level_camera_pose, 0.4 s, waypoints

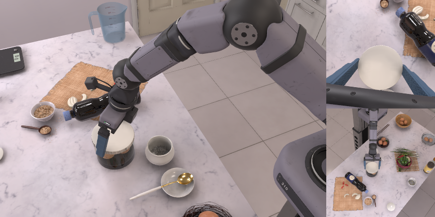R -147 711 557, -26 96 11, 40 0 91, 122. Camera 809, 0 73 68, 100 0 0
R463678389474596511540500591122

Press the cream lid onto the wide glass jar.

R463677389476596511540500591098
